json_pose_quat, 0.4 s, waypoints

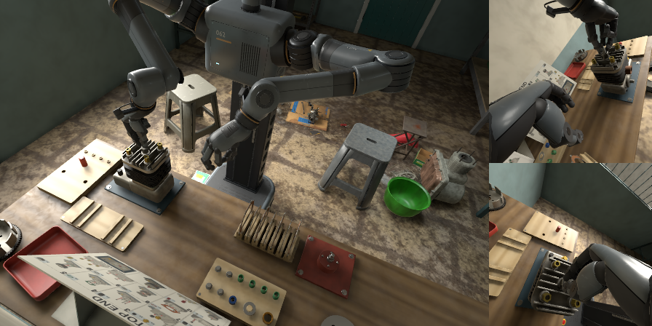R 538 -109 214, 7 26 -96, -27 -93 -27, 2, tips 17 35 123, 24 51 123, 6 57 125, -14 42 56. L 506 143 243, 0 0 -100, -83 56 0, 47, tips 17 -15 124, 26 -78 125, 6 -78 125, -13 -40 66. Base. Camera 1014 400 832, -65 -24 -72, -43 90 9
{"right": {"position": [0.538, -0.109, 0.214], "rotation": [0.134, -0.981, 0.138, -0.018], "gripper": 0.002, "thumb": [0.017, 0.035, 0.123], "index": [0.024, 0.051, 0.123], "middle": [0.006, 0.057, 0.125], "ring": [-0.014, 0.042, 0.056]}, "left": {"position": [0.506, 0.143, 0.243], "rotation": [0.001, 0.466, -0.885, -0.001], "gripper": 0.047, "thumb": [0.017, -0.015, 0.124], "index": [0.026, -0.078, 0.125], "middle": [0.006, -0.078, 0.125], "ring": [-0.013, -0.040, 0.066]}, "base": [0.000, 0.000, 0.000]}

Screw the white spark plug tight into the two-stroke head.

{"right": {"position": [0.537, -0.109, 0.214], "rotation": [0.137, -0.976, 0.167, -0.025], "gripper": 0.000, "thumb": [0.018, 0.053, 0.116], "index": [0.024, 0.047, 0.121], "middle": [0.006, 0.044, 0.119], "ring": [-0.013, 0.042, 0.057]}, "left": {"position": [0.505, 0.144, 0.243], "rotation": [0.001, 0.466, -0.885, 0.000], "thumb": [0.016, -0.015, 0.124], "index": [0.026, -0.079, 0.125], "middle": [0.006, -0.079, 0.125]}}
